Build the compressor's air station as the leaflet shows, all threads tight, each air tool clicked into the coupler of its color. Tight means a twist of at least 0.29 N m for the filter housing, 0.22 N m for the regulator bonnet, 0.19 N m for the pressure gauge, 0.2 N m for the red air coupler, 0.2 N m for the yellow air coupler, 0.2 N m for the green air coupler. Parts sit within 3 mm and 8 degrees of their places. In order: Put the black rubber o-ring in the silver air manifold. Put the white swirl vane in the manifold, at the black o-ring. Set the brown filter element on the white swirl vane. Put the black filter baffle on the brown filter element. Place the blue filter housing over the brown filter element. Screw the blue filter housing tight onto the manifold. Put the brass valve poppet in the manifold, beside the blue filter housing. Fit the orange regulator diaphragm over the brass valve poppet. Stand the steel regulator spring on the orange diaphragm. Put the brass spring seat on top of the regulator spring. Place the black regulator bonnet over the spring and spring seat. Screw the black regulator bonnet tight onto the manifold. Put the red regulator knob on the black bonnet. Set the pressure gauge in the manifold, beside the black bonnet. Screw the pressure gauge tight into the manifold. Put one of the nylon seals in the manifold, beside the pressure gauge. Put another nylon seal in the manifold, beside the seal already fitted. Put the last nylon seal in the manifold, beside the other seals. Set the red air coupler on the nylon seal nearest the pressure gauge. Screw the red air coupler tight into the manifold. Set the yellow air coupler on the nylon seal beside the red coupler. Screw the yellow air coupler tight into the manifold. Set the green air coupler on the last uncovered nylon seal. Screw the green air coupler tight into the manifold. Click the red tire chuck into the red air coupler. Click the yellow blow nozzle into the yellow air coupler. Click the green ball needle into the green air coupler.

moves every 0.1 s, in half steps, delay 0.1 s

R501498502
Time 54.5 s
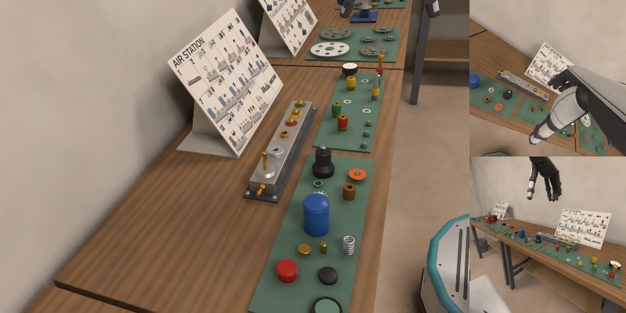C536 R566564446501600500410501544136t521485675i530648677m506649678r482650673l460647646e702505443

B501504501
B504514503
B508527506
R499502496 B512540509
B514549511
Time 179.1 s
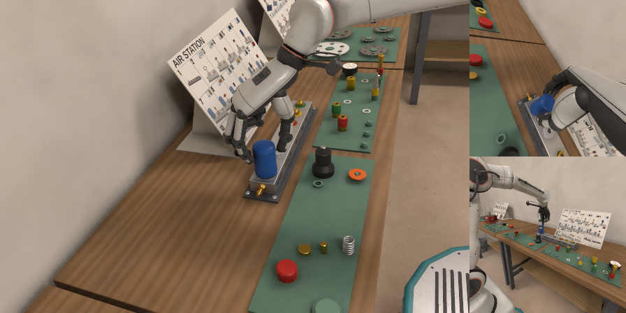C536 R499625423501600501403501476056t521528677i534605678m509605678r486557594l470555584e629552408

hold
Rt500505500i500496500m500494500
hold
Rt500505500i500496500m500494500
Rt500504500i500496500m500499500
Rt500504500i500496500
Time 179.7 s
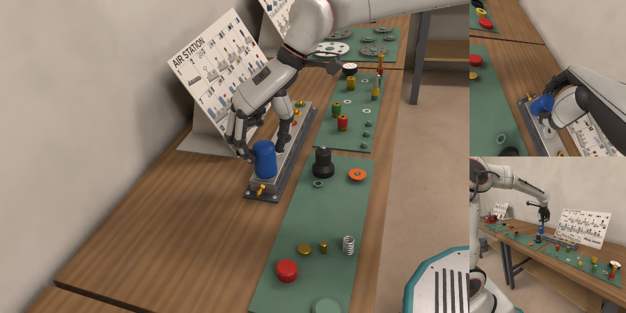C536 R499625423501600501403501476047t521533677i534601678m509601679r486557594l470555584e629552408

Rt500505499i500498500m500496499r500500499
Rt501515497i499494499m499490497r500500496l500501497
Rt502525493i498489497m499486495l501500496
Rt502526493i498487497m499485495r500500496l501501496
Rt503527493i498486497m500484495r500500496l501501496
Rr500500496
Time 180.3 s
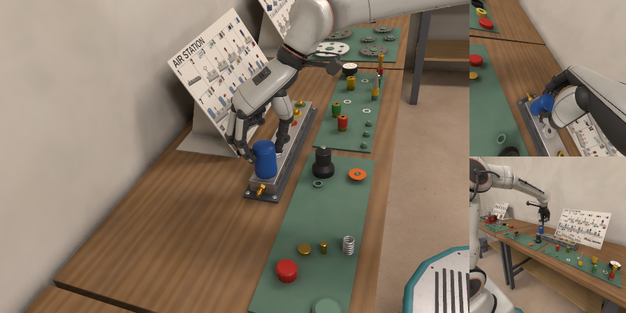C536 R499625423501600501403501476042t521536676i533600678m508599678r486557589l470556580e629552408

Rr500501496l500501497
Rr500501496l500501497
hold
R502498500500508500500r499501496l500501497
R502498500500524500500
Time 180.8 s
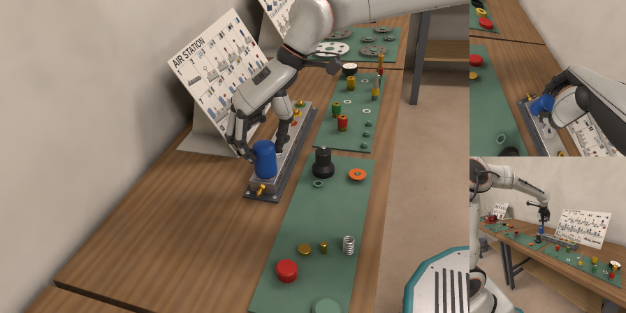C536 R499625423501600501403501477042t521535677i533599678m509599678r486558583l470558575e629552408

R502498501500528500500
R502498501500520502500r500502498l500501498
R500498502500512502500
R501498504500510500500t510527493r500502499
R501498504500512500500
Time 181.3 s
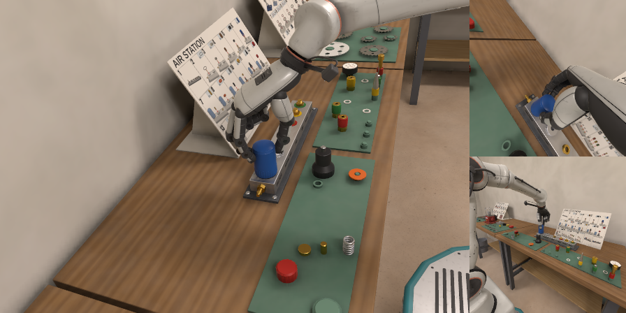C536 R498625422501600500400501493042t515535676i534597678m509599678r486560580l469560572e632551407

R503498503502512500500
R503498503502512500500t512528493i498489497
R503498503500512500500
R503498503500514500500t514528493
R503498503500514500500
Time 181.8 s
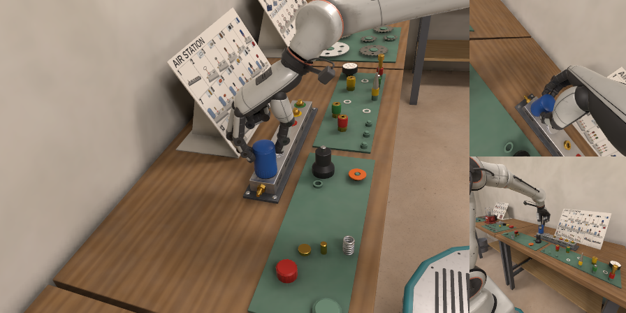C536 R498625423501600500400501501041t515536676i535598678m510599678r486560580l469560572e633551406

R502498501502514500500t515528493i497488497
R502498501502514500500t516528493
R502498501500512500500
Rt518528492
hold
